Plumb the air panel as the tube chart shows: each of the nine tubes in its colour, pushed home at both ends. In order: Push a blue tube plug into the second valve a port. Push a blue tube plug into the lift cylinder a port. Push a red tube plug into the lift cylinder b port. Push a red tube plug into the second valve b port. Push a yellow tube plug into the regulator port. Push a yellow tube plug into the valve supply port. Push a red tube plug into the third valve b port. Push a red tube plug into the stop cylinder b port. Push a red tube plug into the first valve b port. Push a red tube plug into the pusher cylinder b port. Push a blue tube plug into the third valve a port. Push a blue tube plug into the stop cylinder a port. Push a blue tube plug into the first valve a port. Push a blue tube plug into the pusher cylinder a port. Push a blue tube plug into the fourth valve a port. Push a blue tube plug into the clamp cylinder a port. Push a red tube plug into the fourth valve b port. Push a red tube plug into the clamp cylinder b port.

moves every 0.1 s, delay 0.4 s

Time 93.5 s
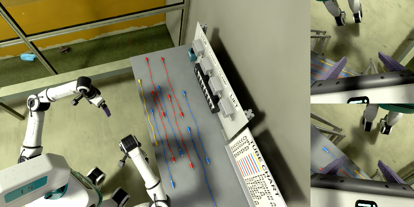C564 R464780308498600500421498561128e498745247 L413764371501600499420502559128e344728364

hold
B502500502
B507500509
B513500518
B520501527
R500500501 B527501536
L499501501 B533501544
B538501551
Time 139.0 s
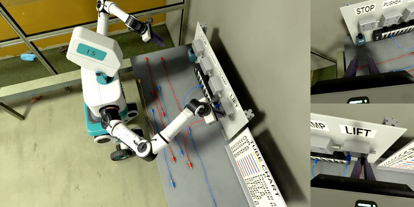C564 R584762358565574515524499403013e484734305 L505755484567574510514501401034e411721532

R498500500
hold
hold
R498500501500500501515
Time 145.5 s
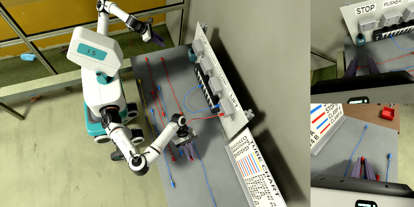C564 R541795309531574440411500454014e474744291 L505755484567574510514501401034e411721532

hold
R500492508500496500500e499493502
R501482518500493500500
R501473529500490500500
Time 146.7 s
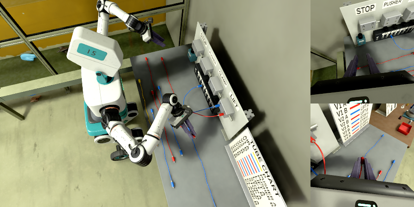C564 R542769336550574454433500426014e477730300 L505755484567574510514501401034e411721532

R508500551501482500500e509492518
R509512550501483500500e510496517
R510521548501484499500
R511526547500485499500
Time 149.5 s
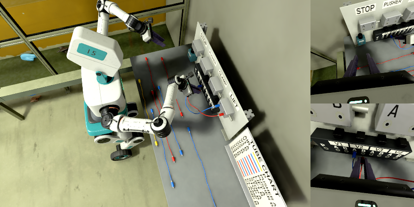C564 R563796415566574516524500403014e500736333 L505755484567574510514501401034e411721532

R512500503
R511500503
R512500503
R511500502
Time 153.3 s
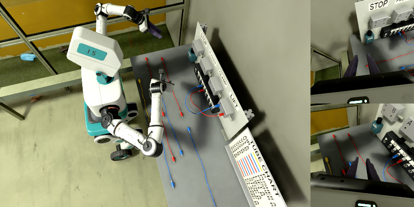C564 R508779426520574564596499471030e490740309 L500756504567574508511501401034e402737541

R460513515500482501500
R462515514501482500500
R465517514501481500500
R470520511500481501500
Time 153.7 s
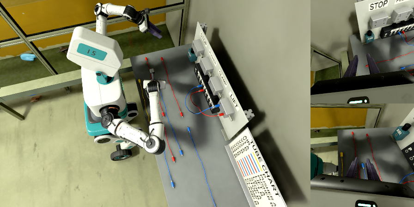C564 R490785433501574567600499500034e494741315 L500756504567574508511501401034e402737541

R477524508500483501500
R485524505500486500500e509514513
R493519503500490500500
R497511501500494500500
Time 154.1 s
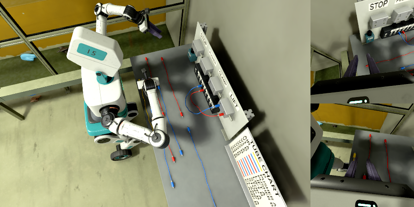C564 R475791439484574565597499524034e499744321 L500756504567574508511501401034e402737541

R499505499
hold
hold
hold
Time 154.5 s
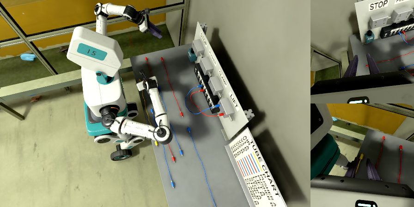C564 R467801442469574560589500546034e503752328 L500756504567574508511501401034e402737541

R498506505500499500503
R495512510501498500496
R493517515501497500500
R491520516500496500500
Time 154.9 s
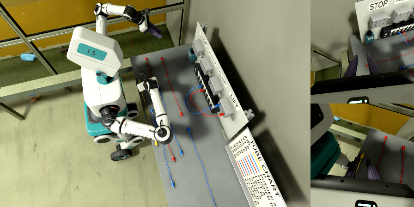C564 R467802442469574559588500547034e503752328 L500756504567574508511501401034e402737541

R492518514500497500506
R494513511
R495509507
R497506505
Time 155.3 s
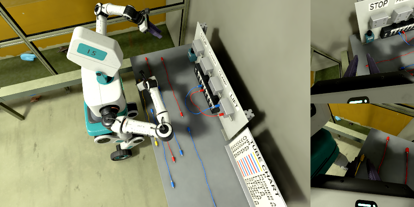C564 R464809447466574558586500551030e506755336 L500756504567574508511501401034e402737541

hold
R499502501500500500471
hold
hold
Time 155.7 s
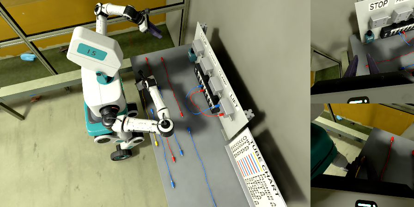C564 R462813451465574558586500552029e507757340 L500756504567574508511501401034e402737541

hold
hold
hold
hold
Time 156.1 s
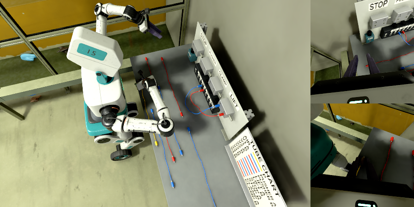C564 R462813451466573558586499551014e507757340 L500756504567574508511501401034e402737541

hold
R501497500500503500500
R502490500500507500500
R508483501500511500500
R514479501500515500500
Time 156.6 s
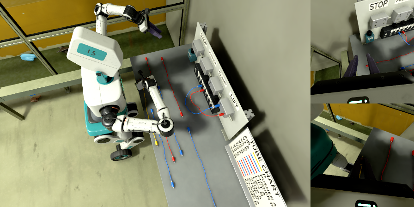C564 R462813451465573558586499552014e507757340 L500756504567574508511501401034e402737541

R520480501500517500500e493474491
R524484501500518500500
R525489500500516500500
R522492501500513500500
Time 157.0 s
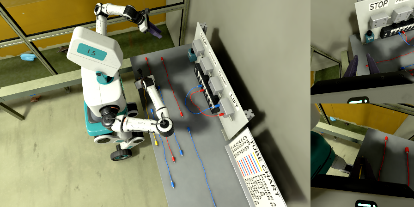C564 R465807451475574563593500537014e505750338 L500756504567574508511501401034e402737541

R514496501500507500500
hold
hold
hold
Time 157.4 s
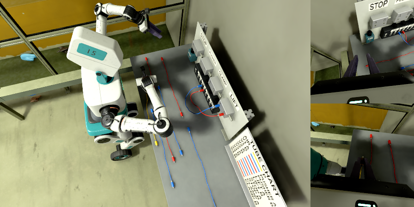C564 R476801451491573567599500514014e503743335 L500756504567574508511501401034e402737541

R507498500500504500500
R515496500500509500500
R524494500500513500500
R531493501500516500500
R534493501500517500500e496489502
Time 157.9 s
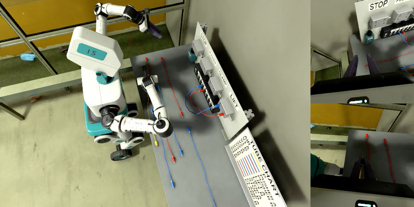C564 R477801451492574567599500512014e503742335 L500756504567574508511501401034e402737541

R535494500500517499500
R535493500500518499500
R535493500500518500500
R535493500500518500500
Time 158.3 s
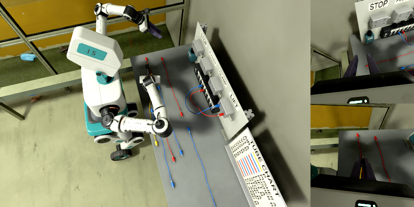C564 R489798451507573567599500490014e501738334 L500756504567574508511501401034e402737541

R535493500500517500500e498490511
R535493500500517499500
R534493500500518499500
R534493500500518500500
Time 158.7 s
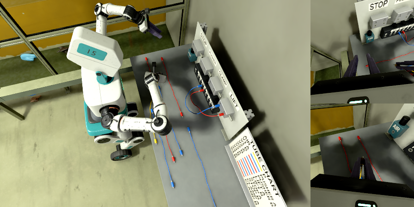C564 R504795451525574563593500464014e501736337 L500756504567574508511501401034e402737541

R534493500500517500500
R534493500500517499500
R534493500500518499500e498492521
R534495500500518500500
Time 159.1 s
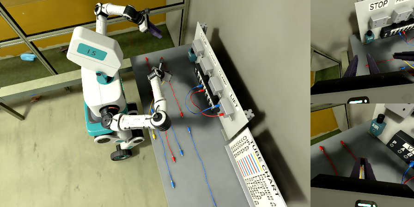C564 R518792451539574555582500443014e500733341 L500756504567574508511501401034e402737541

R533498500500518500500
R531503501500517499500
R529507502500517499500
R525511502500517500500
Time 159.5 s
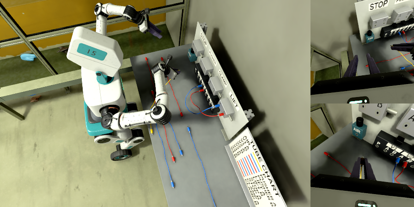C564 R535789451554574541561500421014e500730351 L500756504567574508511501401034e402737541

R521515503500515500500
R515512503500511499500
R509508501500507500500
R504504500499503505500
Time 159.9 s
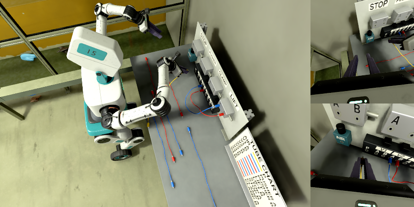C564 R546790452562574527541500409014e500731360 L500756504567574508511501401034e402737541

R501502500498500510500
R500502500498499511500
R499501501498500509500
R499500500498500505500
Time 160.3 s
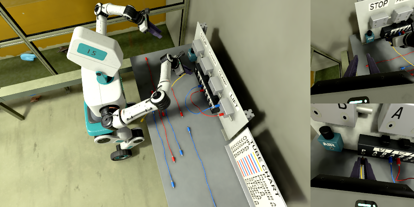C564 R553796453564575515523500403014e500735370 L500756504567574508511501401034e402737541

hold
hold
hold
hold
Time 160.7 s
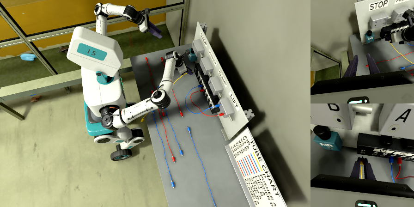C564 R553796453553584512524499403014e500737373 L500756504567574508511501401034e402737541

hold
hold
R501500500
R506501502
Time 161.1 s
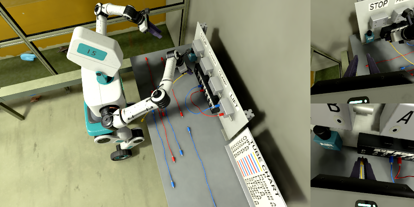C564 R553796453552584512524499403014e500737373 L500756504567574508511501401034e402737541

R511502504
R513501504
R513500503
R513499502
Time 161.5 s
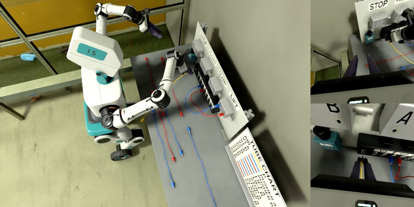C564 R554797453552584512524499403014e500737373 L500756504567574508511501401034e402737541

R516500503
R517500503
R516500502
R510500501
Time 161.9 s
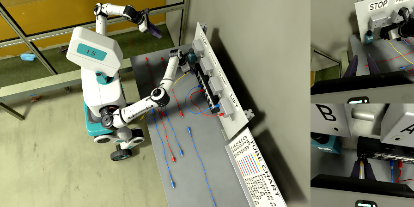C564 R557797454550586511524499403014e499740377 L500756504567574508511501401034e402737541

R506501500
R505500500
hold
hold
